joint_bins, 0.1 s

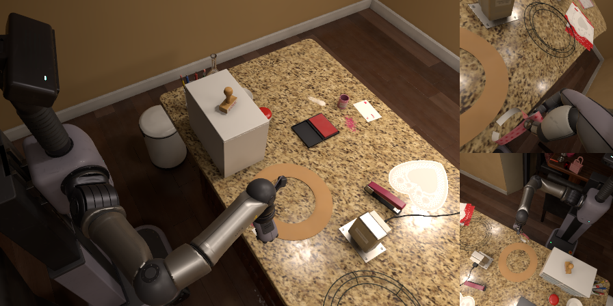R joints 148 76 36 100 -88 -94 107, 435 -372 108, -1 45 -89, 2 -89 -45, 0, tips 14 34 103, 14 45 104, 5 38 53, -8 36 47. Torso joints 778. Camera 166 -666 1026, 29 50 -82, 87 -49 0

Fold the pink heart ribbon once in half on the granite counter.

127 130 127 125 129 130 124 0 128 128 128 128 128 128 128 128 128 128 128 128 128
